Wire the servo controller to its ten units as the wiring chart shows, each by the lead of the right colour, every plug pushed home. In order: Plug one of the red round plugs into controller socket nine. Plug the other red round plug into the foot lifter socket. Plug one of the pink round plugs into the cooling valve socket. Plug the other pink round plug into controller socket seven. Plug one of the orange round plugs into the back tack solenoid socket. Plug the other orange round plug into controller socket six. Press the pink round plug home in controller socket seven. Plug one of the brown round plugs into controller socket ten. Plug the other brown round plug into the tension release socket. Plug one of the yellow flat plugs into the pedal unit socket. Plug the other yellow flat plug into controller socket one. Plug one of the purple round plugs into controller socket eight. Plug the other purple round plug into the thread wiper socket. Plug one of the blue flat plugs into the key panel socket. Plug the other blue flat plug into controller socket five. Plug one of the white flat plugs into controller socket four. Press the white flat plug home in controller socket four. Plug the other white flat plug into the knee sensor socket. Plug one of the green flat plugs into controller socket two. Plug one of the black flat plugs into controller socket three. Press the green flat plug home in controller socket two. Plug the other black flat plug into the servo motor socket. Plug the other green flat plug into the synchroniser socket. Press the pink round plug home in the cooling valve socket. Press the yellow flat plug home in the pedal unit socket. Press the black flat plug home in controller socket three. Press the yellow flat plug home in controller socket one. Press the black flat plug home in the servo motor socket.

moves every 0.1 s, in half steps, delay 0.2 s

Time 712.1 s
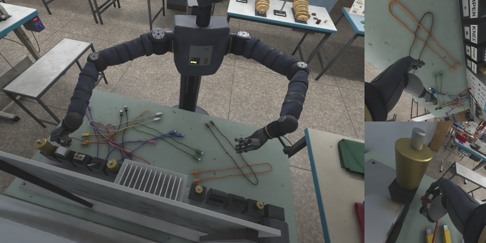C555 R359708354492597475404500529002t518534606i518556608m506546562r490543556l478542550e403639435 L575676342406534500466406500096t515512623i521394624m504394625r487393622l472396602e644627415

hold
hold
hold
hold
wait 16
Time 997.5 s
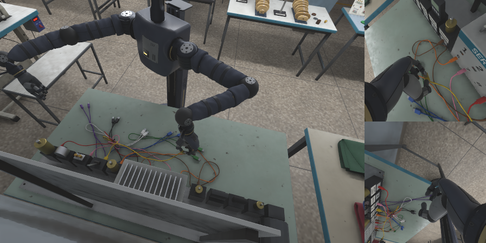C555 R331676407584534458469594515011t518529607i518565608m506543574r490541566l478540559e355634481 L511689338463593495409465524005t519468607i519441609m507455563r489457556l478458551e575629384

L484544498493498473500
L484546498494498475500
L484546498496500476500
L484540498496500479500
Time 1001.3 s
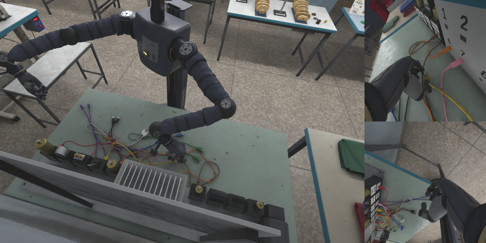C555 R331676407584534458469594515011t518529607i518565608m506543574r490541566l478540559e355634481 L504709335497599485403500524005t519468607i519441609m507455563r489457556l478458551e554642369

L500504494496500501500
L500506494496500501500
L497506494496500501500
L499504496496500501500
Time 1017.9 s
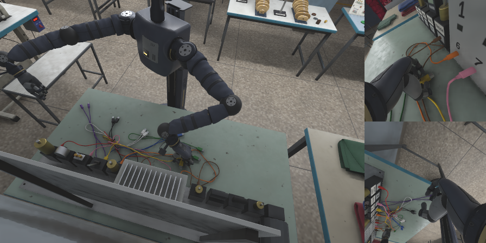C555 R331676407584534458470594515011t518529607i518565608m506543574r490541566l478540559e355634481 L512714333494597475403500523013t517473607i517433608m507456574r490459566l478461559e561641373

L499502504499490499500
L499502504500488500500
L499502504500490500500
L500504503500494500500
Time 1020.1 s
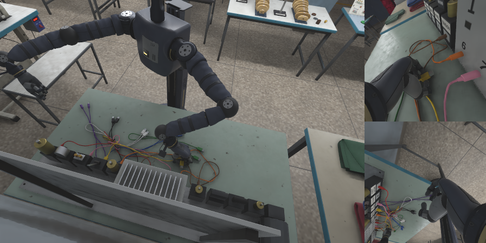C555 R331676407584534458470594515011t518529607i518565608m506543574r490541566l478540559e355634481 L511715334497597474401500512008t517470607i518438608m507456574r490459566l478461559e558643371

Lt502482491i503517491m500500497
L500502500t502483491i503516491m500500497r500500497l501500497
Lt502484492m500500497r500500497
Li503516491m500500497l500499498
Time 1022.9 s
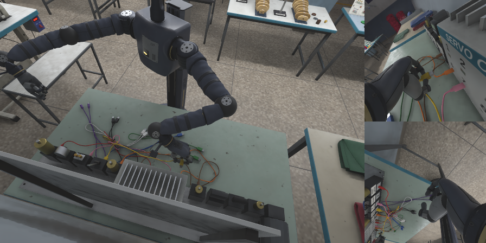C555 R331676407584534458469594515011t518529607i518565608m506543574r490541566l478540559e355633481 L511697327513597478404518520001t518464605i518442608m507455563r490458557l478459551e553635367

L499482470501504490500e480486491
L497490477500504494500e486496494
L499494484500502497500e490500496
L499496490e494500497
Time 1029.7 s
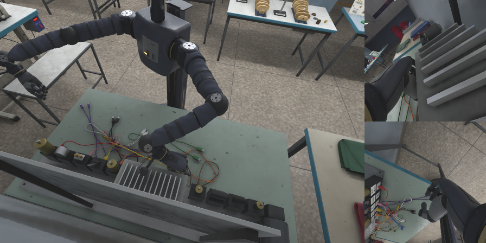C555 R331676407584534458469594515011t518529607i518565608m506543574r490541566l478540559e355634481 L509690311521597485406524524000t517464605i518442608m507455563r490458557l478459551e542629362

L499498507
hold
L499498507
hold
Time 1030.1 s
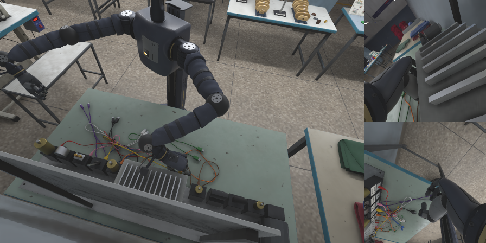C555 R331676407584534458470594515011t518529607i518565608m506543574r490541566l478540559e355634481 L509690311521597485406524524000t518464605i518442608m507455563r490458557l478459551e542629362

L499496504
hold
hold
L499498504
hold
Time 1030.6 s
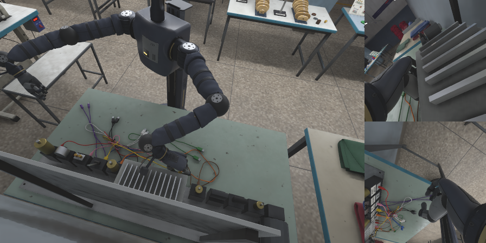C555 R331676407584534458470594515011t518529607i518565608m506543574r490541566l478540559e355634481 L509690312521597486406524524000t518464605i518442608m507455563r490458557l478459551e542629363

hold
L500498503
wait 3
L500498500
hold
L500498503
hold
Lt502487493i503515491r500499499l500499500
Lt501495498i501505497l500499500
L499498504t500501500i500499500r500501500l500501500
L499498504t499502500i499498500r500501501l500501500
Lt500503501i500498500
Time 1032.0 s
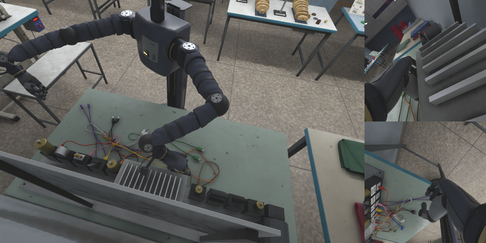C555 R331676407584534458470594515011t518529607i518565608m506543574r490541566l478540559e355634481 L509690312521597486406524524002t519465606i518441608m507455563r490457556l478458551e542629363

Lt500504501i500497499
Lt499511501i499489499m500501505r500501504l500500503
Lm500502507l501501503
Li499494500m500501507l501502506
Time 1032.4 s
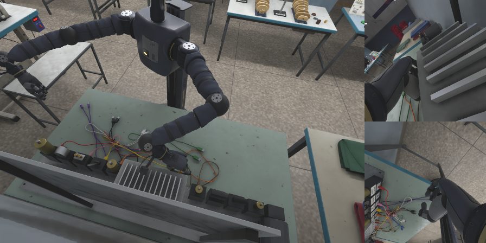C555 R331676407584534458470594515011t518529607i518565608m506543574r490541566l478540559e355634481 L509690312521597486406524524008t518469607i518437608m507455563r490458557l478459551e542629363

Lm499500506r500500505l501500503
Ll500500503
Lr500500504
Lm500500501l500501503
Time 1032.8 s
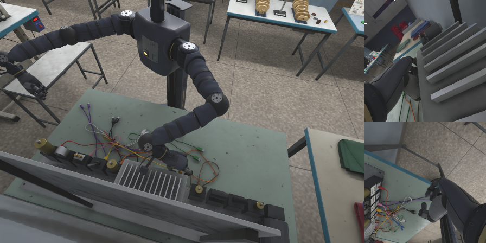C555 R331676407584534458470594515011t518529607i518565608m506543574r490541566l478540559e355634481 L509690312521597486406524524020t517478607i517429608m506457572r490460563l479460556e542629363

Ll500500502
Ll501500501
L499496501
L497492503
L497486506
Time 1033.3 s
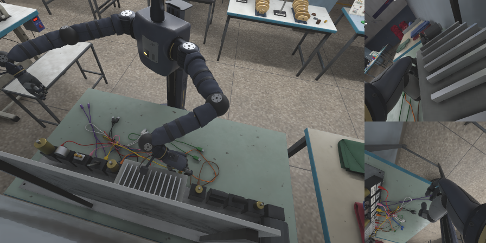C555 R331676407584534458470594515011t518529607i518565608m506543574r490541566l478540559e355634481 L509690312521597486406524524020t517478607i517429608m506457574r490459566l479461559e542629363

L497482506
L497478508e501488501
L497474511e501476501
L500474517e503466503
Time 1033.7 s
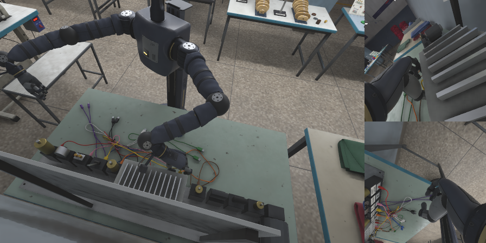C555 R331676407584534458470594515011t518529607i518565608m506543574r490541566l478540559e355634481 L508686313521597486406524524020t517478607i517429608m506457574r490459566l479461559e543627363

L501476524e504464504
L503482531e508470506
L505490534e508474506
L506496523
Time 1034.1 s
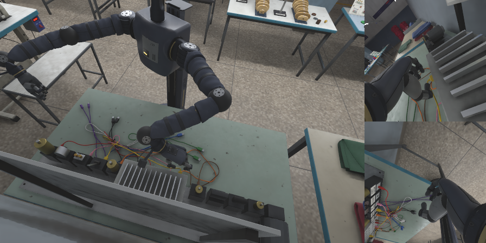C555 R331676407584534458470594515011t518529607i518565608m506543574r490541566l478540559e355634481 L508681317521597485406524524020t517478607i517429608m506457574r490459566l479461559e544620364

hold
hold
hold
L497500506500504503500t500495500i500505500
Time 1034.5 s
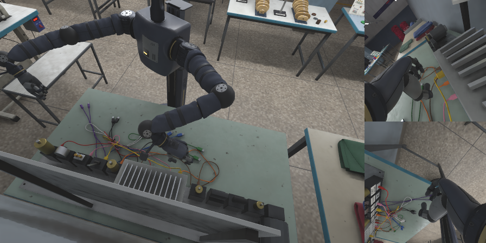C555 R331676407584534458470594515011t518529607i518565608m506543574r490541566l478540559e355634481 L509680321521597485406524524020t517478607i517429608m506457574r490459566l479461559e545619364

L496498513499508504500
L494494517497512508500i501505500
L493494521497514514500
L490494527497520517500t500498500
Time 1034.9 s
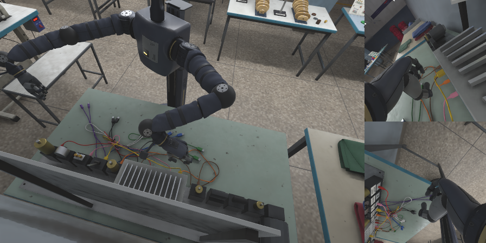C555 R331676407584534458470594515011t518529607i518565608m506543574r490541566l478540559e355634481 L508680323518597484406522528014t517474607i517433608m506457574r490459566l479461559e548619365

L487494532496524518500t500502499i500501499
L487494535497524520500t500498498i500505498m500500499r500500499l500500499
L486496534497524520500t500499500i499500500m500500501r500501500l500500501
L483498534497526517500t500497499i500503499m500499500r500500499l500501500
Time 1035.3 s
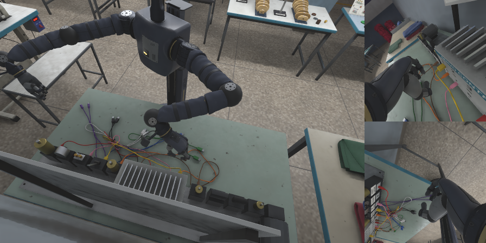C555 R331676407584534458470594515011t518529607i518565608m506543574r490541566l478540559e355634481 L505679329503598480410511541012t517473606i518435608m506457574r490459566l479461559e557621370

L479500535499528513500t500500501i500498501m500499501r500500501l500500501
L473502532500530508500
L467502527499530507500m500500501
L463504522501532504500
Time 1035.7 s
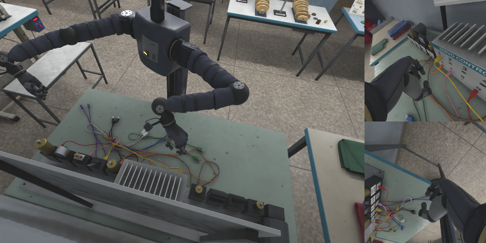C555 R331676407584534458470594515011t518529607i518565608m506543574r490541566l478540559e355634481 L500679336488597479419502558010t517471606i518436608m506456574r490460566l479461560e564623374

L463504520501532501500
L463504520500532500500
L462504521500532500500
L462504521500532500500
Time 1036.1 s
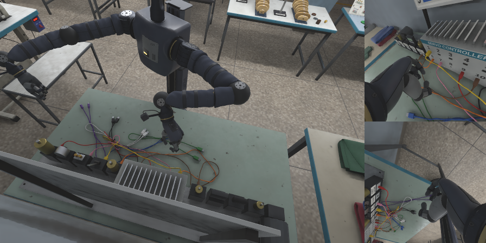C555 R331676407584534458470594515011t518529607i518565608m506543574r490541566l478540559e355634481 L492679341481597483435501576011t517471607i518435608m506456574r490460566l479461560e564624374

L463504520501532501500e493492499
L462508521501532501500
L459510521499530501500
L453516521499530501500
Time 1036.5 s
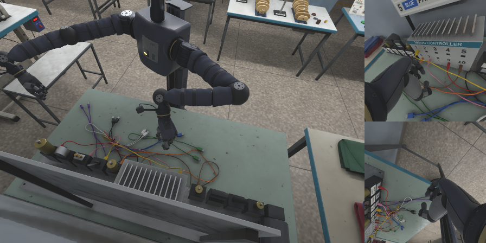C555 R331676407584534458470594515011t518529607i518565608m506543574r490541566l478540559e355634481 L484681345478597488454500589011t517471607i518435608m506456574r490460566l479461560e562623373

L448522518501532501500
L443528517501532501500
L442530518500532500500
L449528517500528500500
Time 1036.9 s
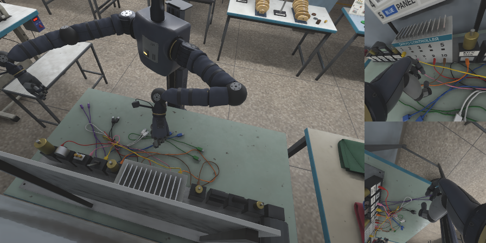C555 R331676407584534458469594515011t518529607i518565608m506543574r490541566l478540559e355634481 L473685349475597494476500597011t517471607i518435608m506456574r490460566l479461560e557622370

L459522512500522500500
L472516508500516500500e479494490
L482510507499510501500e484494493
L490504504
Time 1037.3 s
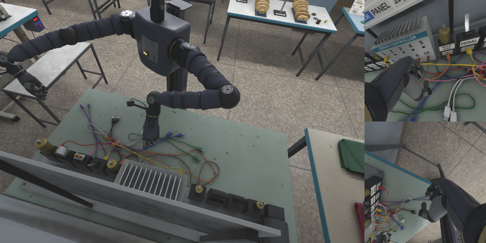C555 R331676407584534458469594515011t518529607i518565608m506543574r490541566l478540559e355634481 L463690353475597499495500600011t517471607i518435608m506456574r490460566l479461560e550621366

L497502503501502501500
L500500500
hold
hold
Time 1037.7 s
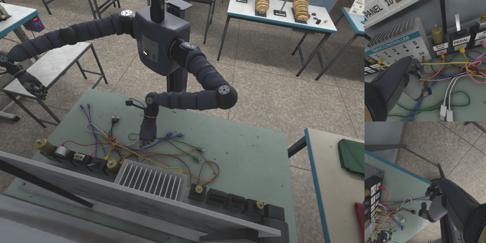C555 R331676407584534458470594515011t518529607i518565608m506543574r490541566l478540559e355634481 L461691354474597500498500600011t517471607i518435608m506456574r490460566l479461560e549621366

Lt501503504i499496506
Lt501513514i497484515
Lt500527517i497469515
Lt499531511i499467507
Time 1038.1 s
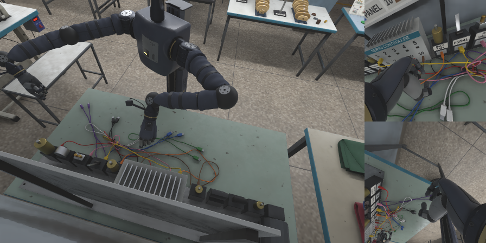C555 R331676407584534458470594515011t518529607i518565608m506543574r490541566l478540559e355634481 L461691353474597500498500600019t518476613i516428617m506456574r490460566l479461560e549621366

Lt499526502
Lt498514499i501491499
Lt498507499
hold
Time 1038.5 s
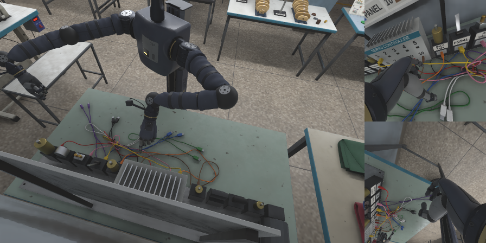C555 R331676407584534458470594515011t518529607i518565608m506543574r490541566l478540559e355633481 L461691353474597500498500600069t517509623i515394624m506456574r490460566l479461560e549621366

L499500501t500491501i500504501
L490496504499504499500t500489501i500511501
L477494508499510499500t500486501i500512501
L463490514500514497500t500488500i500509499
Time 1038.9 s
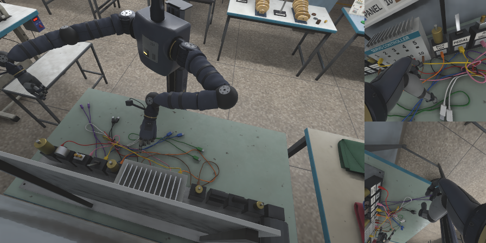C555 R331676407584534458469594515011t518529607i518565608m506543574r490541566l478540559e355633481 L460691354475597500499500600060t516504624i515401626m506456574r490460566l479461560e548621365

L452488520500518497500t500488500i500510499
L439484524499524496500t500488500i500511500e445476484
L429480525500528494500t500488500i500513500
L425478526499530493500t500490500i500512500
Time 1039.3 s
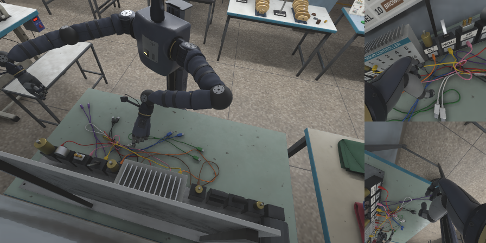C555 R331676407584534458469594515011t518529607i518565608m506543574r490541566l478540559e355633481 L450688358477597502513501599038t515489625i515416625m506456574r490460566l479461560e540618362

L426480528499532496500t500491500i500512500
L428484526499530496500t500492500i500510500e438478494
L428488524499530496500t500496500i500505500e435478497
L426496519499530496500t500496500i500503500e436486498
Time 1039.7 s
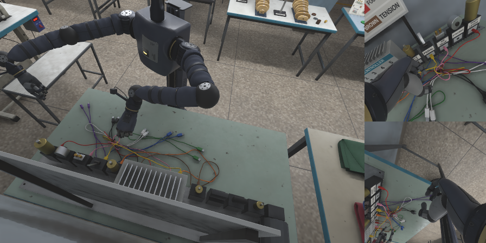C555 R331676407584534458469594515011t518529607i518565608m506543574r490541566l478540559e355634481 L435684363482598506535500594018t515477625i516431626m506456574r490460566l479461560e526613360

L426506517497530497500t500497499i500503499e438496500
L428512512497530497500t501486496i502514496m500500498r500500498l500500498
L429512508497530497500t500495499i500505499m500500499r500500499l500500499
L431512510497530497500t501488497i501510497m500500498r500500498l500500498
